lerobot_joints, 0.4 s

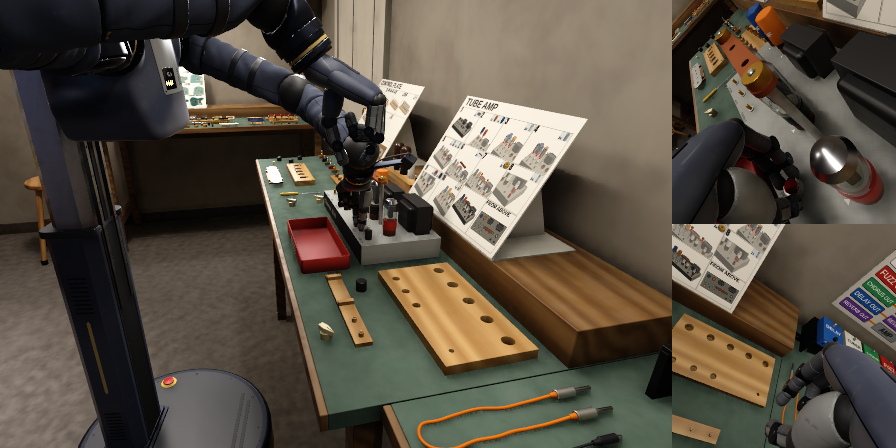R joints 102 84 -95 129 68 -69 49, 461 -331 311, 0 0 -100, 100 0 0, 6, tips 15 32 124, 15 62 125, 6 43 74, -10 40 66, -21 39 60. L joints 68 -6 -96 59 59 -111 158, 513 0 72, 0 0 -100, 0 -100 0, 11, tips 15 -33 125, 24 -61 125, 6 -58 125, -10 -43 56, -22 -42 51. Torso joints 790. Base. Camera 402 -915 450, 5 92 -38, 100 -6 0
{"right_j1.pos": 102.1, "right_j2.pos": 83.7, "right_j3.pos": -95.2, "right_j4.pos": 128.9, "right_j5.pos": 67.8, "right_j6.pos": -69.0, "right_j7.pos": 49.5, "right_grip.pos": 6, "right_thumb_x.pos": 14.9, "right_thumb_y.pos": 31.6, "right_thumb_z.pos": 124.4, "right_index_x.pos": 15.3, "right_index_y.pos": 62.2, "right_index_z.pos": 125.3, "right_middle_x.pos": 6.3, "right_middle_y.pos": 43.3, "right_middle_z.pos": 74.2, "right_ring_x.pos": -9.6, "right_ring_y.pos": 40.3, "right_ring_z.pos": 65.6, "right_little_x.pos": -21.1, "right_little_y.pos": 38.7, "right_little_z.pos": 59.9, "left_j1.pos": 68.0, "left_j2.pos": -6.3, "left_j3.pos": -95.7, "left_j4.pos": 59.2, "left_j5.pos": 58.8, "left_j6.pos": -110.8, "left_j7.pos": 157.9, "left_grip.pos": 12, "left_thumb_x.pos": 15.3, "left_thumb_y.pos": -33.2, "left_thumb_z.pos": 124.7, "left_index_x.pos": 24.2, "left_index_y.pos": -60.8, "left_index_z.pos": 125.5, "left_middle_x.pos": 5.9, "left_middle_y.pos": -58.0, "left_middle_z.pos": 125.0, "left_ring_x.pos": -9.9, "left_ring_y.pos": -43.4, "left_ring_z.pos": 56.0, "left_little_x.pos": -21.8, "left_little_y.pos": -42.0, "left_little_z.pos": 51.1, "t1.pos": 790.0, "forward.pos": 0.0, "left.pos": 0.0, "turn_left.pos": 0.0}

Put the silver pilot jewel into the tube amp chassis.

{"right_j1.pos": 102.1, "right_j2.pos": 83.5, "right_j3.pos": -95.2, "right_j4.pos": 128.9, "right_j5.pos": 67.8, "right_j6.pos": -69.1, "right_j7.pos": 49.6, "right_grip.pos": 6, "right_thumb_x.pos": 14.8, "right_thumb_y.pos": 31.5, "right_thumb_z.pos": 124.4, "right_index_x.pos": 15.1, "right_index_y.pos": 62.4, "right_index_z.pos": 125.3, "right_middle_x.pos": 6.2, "right_middle_y.pos": 43.3, "right_middle_z.pos": 74.0, "right_ring_x.pos": -9.6, "right_ring_y.pos": 40.4, "right_ring_z.pos": 65.6, "right_little_x.pos": -20.9, "right_little_y.pos": 38.7, "right_little_z.pos": 59.8, "left_j1.pos": 69.7, "left_j2.pos": -1.9, "left_j3.pos": -100.4, "left_j4.pos": 70.8, "left_j5.pos": 53.5, "left_j6.pos": -105.9, "left_j7.pos": 147.3, "left_grip.pos": 0, "left_thumb_x.pos": 17.4, "left_thumb_y.pos": -41.8, "left_thumb_z.pos": 122.4, "left_index_x.pos": 22.8, "left_index_y.pos": -54.1, "left_index_z.pos": 123.5, "left_middle_x.pos": 5.9, "left_middle_y.pos": -57.1, "left_middle_z.pos": 124.8, "left_ring_x.pos": -10.0, "left_ring_y.pos": -43.0, "left_ring_z.pos": 56.3, "left_little_x.pos": -21.5, "left_little_y.pos": -41.9, "left_little_z.pos": 51.1, "t1.pos": 789.9, "forward.pos": 0.0, "left.pos": 0.0, "turn_left.pos": 0.0}
